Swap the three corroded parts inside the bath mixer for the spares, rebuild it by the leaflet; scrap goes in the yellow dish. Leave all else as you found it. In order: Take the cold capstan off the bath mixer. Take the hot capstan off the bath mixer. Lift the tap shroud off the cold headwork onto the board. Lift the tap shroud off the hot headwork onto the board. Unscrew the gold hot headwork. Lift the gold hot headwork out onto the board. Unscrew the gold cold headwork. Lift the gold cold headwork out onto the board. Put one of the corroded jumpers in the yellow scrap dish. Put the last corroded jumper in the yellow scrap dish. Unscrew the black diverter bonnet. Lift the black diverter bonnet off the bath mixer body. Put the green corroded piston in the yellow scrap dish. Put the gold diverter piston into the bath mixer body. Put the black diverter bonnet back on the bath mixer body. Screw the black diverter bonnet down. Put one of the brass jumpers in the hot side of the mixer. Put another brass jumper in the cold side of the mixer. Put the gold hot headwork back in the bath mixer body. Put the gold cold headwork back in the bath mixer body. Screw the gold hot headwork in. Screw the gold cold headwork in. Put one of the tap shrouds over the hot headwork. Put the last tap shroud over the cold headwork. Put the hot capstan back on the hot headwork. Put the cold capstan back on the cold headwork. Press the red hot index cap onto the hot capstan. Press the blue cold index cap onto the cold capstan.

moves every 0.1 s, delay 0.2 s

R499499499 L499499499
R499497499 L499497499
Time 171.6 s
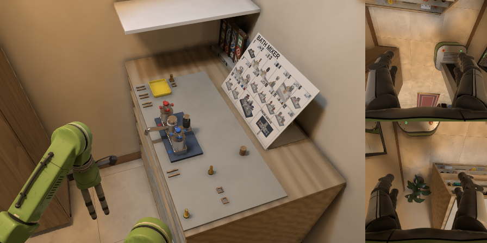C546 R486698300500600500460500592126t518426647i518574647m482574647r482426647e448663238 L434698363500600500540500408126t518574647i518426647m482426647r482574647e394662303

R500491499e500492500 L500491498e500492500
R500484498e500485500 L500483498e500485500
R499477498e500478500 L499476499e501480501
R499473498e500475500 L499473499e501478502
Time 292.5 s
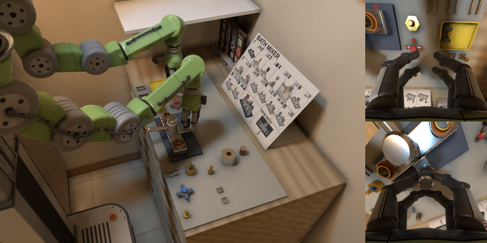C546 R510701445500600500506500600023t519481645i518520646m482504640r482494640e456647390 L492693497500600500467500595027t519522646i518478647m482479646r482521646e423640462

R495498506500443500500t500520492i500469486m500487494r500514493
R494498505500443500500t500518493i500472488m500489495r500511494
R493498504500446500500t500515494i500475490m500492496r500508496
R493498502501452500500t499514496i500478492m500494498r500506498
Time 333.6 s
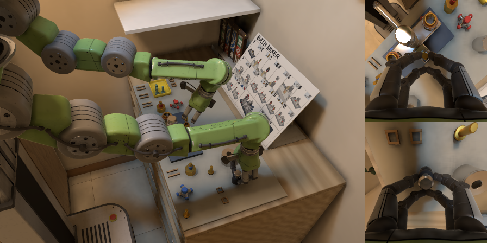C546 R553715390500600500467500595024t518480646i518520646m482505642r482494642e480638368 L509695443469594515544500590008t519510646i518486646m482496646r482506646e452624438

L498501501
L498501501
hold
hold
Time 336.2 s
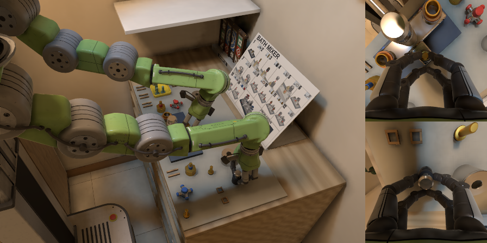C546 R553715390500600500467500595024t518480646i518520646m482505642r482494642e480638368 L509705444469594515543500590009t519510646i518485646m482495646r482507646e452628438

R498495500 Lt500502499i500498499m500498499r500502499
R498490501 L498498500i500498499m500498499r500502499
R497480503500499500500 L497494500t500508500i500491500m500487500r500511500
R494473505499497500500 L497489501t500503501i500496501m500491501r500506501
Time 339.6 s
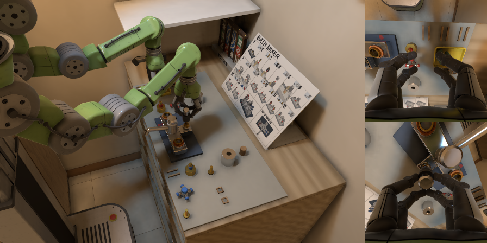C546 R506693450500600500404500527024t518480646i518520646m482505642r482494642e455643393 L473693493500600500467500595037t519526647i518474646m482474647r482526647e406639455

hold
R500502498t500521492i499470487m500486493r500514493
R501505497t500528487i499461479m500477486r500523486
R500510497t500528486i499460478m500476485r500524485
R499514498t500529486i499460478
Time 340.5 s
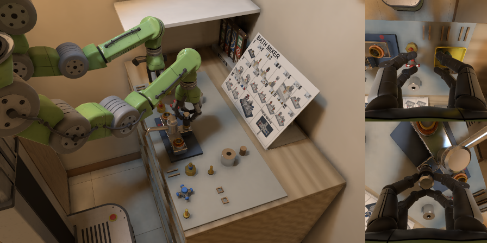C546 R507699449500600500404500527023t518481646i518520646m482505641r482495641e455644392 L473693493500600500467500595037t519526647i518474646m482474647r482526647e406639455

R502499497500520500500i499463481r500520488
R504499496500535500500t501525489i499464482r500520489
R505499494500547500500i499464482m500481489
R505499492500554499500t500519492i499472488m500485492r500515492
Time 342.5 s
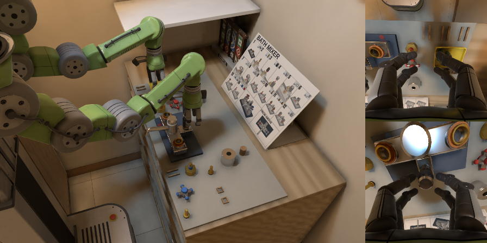C546 R509700447500600500455500589038t518473647i518527647m482526647r482473646e456645391 L473693493500600500467500595037t519526647i518474646m482474647r482526647e406639455

R493499503501449500500t500506500i500495500m500495500r500505500
R493499501501459500500t500504500i500495500m500496500r500505500
R496499500500477500500t500507497i500491497m500491497r500509497
R499499499500497500500t500520491i500473488m500474488r500526488
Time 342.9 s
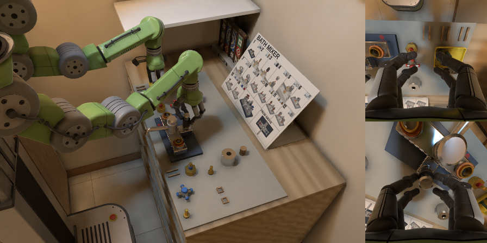C546 R507700449500600500409500541028t518478647i518523647m482521647r482479647e455644392 L473693493500600500467500595037t519526647i518474646m482474647r482526647e406639455

R502499498500519499500t500528486i500463480m500465480r500534481
R504499496500535499500t500524489i500467484m500477488r500522488
R505498494500547500500t500522491i500470487m500486494r500514494
R505498493500554500500t500519493i500473489m500490496r500510496
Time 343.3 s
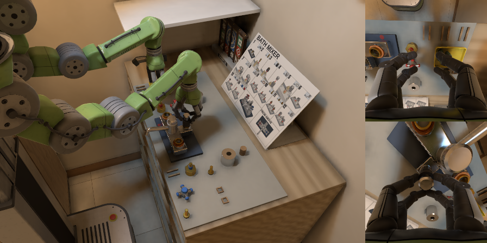C546 R508700449500600500415500553023t518481646i518520646m482505640r482495640e455645392 L473693493500600500467500595037t519526647i518474646m482474647r482526647e406639455

R504498492500557500500t500517494i500476491m500492497r500508497
R502498491500557500500t500514495i500480493m500495498r500505498
R501499490500558500500t500512496i500484495m500499500r500501500
R499499490500556500500t500509497i500488496m500502501r500498501
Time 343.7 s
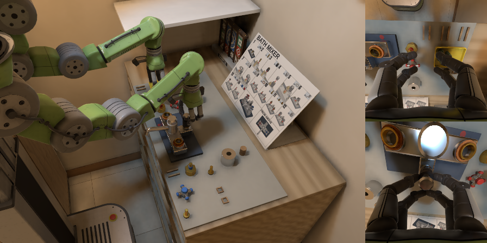C546 R509700446500600500471500596024t518480646i518520646m482505642r482494641e456646390 L473693493500600500467500595037t519526647i518474646m482474647r482526647e406639455

R498499491500551500500t500507498i500491497m500505502r500495502
R497499493500542500500t500505498i500494498m500504501
R498499495500523500500t500502499i500498499m500499500r500501500
R500499498500502500500t500500499i500501500r500503499
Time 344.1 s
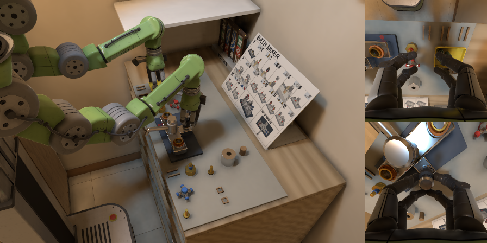C546 R509700443500600500546500589025t518480647i518521646m482509643r482491643e455649388 L473693493500600500467500595037t519526647i518474646m482474647r482526647e406639455

R501499501500482500500t500499500m500498499r500502499
R502499504500465500500t500498500i500501500m500501499r500499499
R501499506500453500500t500498500i500502500m500503500r500497500
R499499507500446500500t500495500i500505500m500509501r500491501
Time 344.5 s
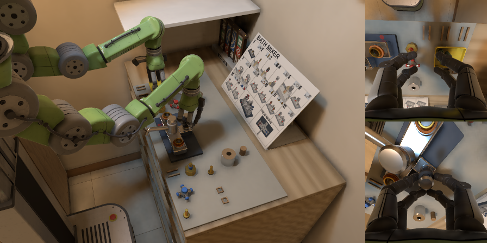C546 R509700443500600500541500591029t518478647i518523647m482507643r482492643e455648389 L473693493500600500467500595037t519526647i518474646m482474647r482526647e406639455

R498499507500444500500t500495500i500506500m500515503r500486503
R496499507501443500500t500504500i500497500m500508504r500493504
R495499506501443500500t500505500
R493500504500444500500t500505500i500495500
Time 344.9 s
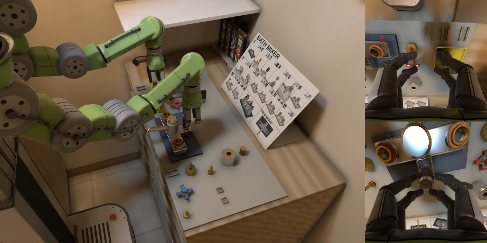C546 R509700447500600500464500593038t518473647i518528647m482518644r482482644e456645391 L473693493500600500467500595037t519526647i518474646m482474647r482526647e406639455

R494499503500449500500i500495500
R494499502500458500500t500506498i500493498m500493498r500507498
R496499501500477500500t500514495i500480492m500481492r500519492
R499499499500497500500t500522491i500469486m500471486r500528486
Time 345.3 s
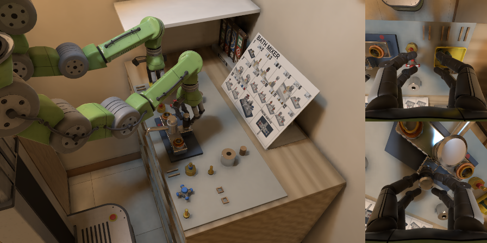C546 R507700449500600500406500535028t518479647i518522647m482518646r482482646e455644392 L473693493500600500467500595037t519526647i518474646m482474647r482526647e406639455

R502499497501519500500t500519492i500473488m500480490r500520490
R504498496501535500500t500518493i500476490m500489495r500511495
R505498494500547500500t500514495i500480493m500493498r500507498
R505498493499554500500t500512496i500483494m500496499r500504499
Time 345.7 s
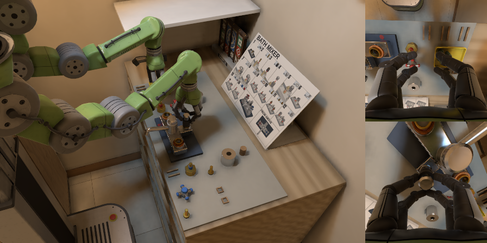C546 R507700449500600500412500547024t518480646i518521646m482505641r482494641e455645392 L473693493500600500467500595037t519526647i518474646m482474647r482526647e406639455

R504498491500556500500t500510497i500485496m500498500r500502500
R502498490500557500500t500508497i500488496m500501500r500500501
R500499490500557500500t500506498i500491497m500503501r500497501
R499499490500556500500t500504499i500494498
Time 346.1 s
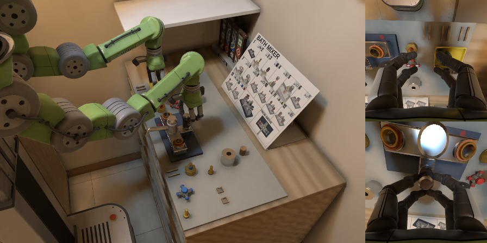C546 R509700446500600500470500596025t518480646i518521647m482506643r482493643e456646390 L473693493500600500467500595037t519526647i518474646m482474647r482526647e406639455

R498499491500551500500t500502500i500498500m500499500r500500499
R497499493500543500500t500500499i500501500
R497499495500525500500t500499500i500501500m500500499r500500499
R498499498500509500500t500499500i500502500m500502500r500499501
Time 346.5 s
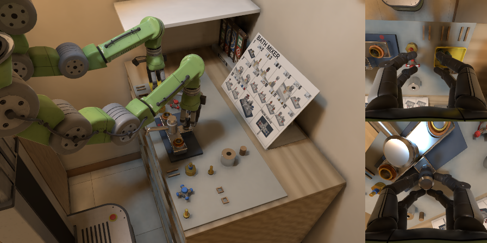C546 R509700443500600500546500589027t518479647i518522647m482508643r482492643e455649388 L473693493500600500467500595037t519526647i518474646m482474647r482526647e406639455

Rt500498500i500502500m500503500r500497501
Rt500495500i500505500m500508502r500492502
Rt500493500i500505500m500515503r500485502
R499500498500499500500t500496500i500503500m500515503r500485502
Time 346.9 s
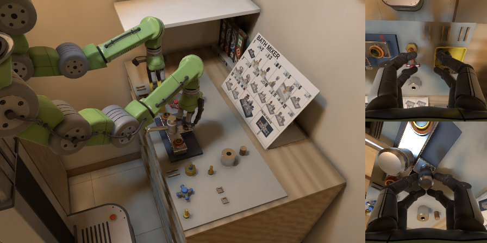C546 R509700442500600500559500581031t518477647i518524647m482510643r482490644e455649388 L473693493500600500467500595037t519526647i518474646m482474647r482526647e406639455

R500499499500496500500t500499500m500511502
R501499500500486500500m500506501r500494501
R501499503500471500500i500499500
R501499505500458500500m500502500
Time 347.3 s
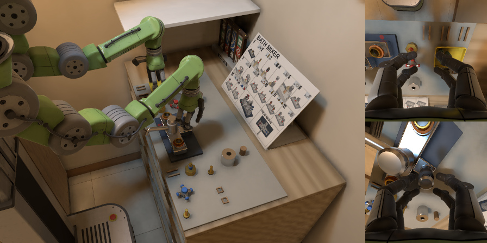C546 R509700442500600500555500584040t518472647i518528647m482525646r482475646e455649388 L473693493500600500467500595037t519526647i518474646m482474647r482526647e406639455

R500499507500448500500
R499499507500444500500
R497499507500443500500t501501500i500499500m500499500
R496499507501443500500t501506500i500494500m500495500r500504500
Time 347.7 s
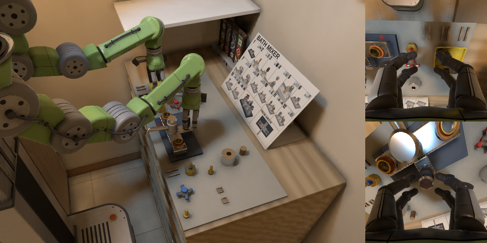C546 R510700445500600500493500600039t518472647i518527647m482527647r482473646e456646390 L473693493500600500467500595037t519526647i518474646m482474647r482526647e406639455

R494499505501443500500
R493499503500447500500t500506500i500494500m500495500r500504500
R493499502500453500500t500505500i500495500m500495500r500504500
R495499501500469500500i500499499r500504500
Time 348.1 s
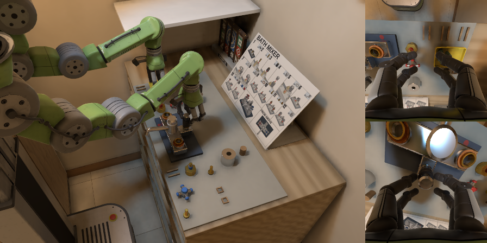C546 R508700448500600500421500561029t519477647i518523647m482523647r482476646e455644392 L473693493500600500467500595037t519526647i518474646m482474647r482526647e406639455

R498500499500489500500t500508497i500488496m500490497r500509497
R501499498500511500500t500519492i500471487m500475489r500525490
R503499497500529500500t499526487i500462480m500468482r500531483
R505499495500543500500t500521490i500468485m500481490r500519491
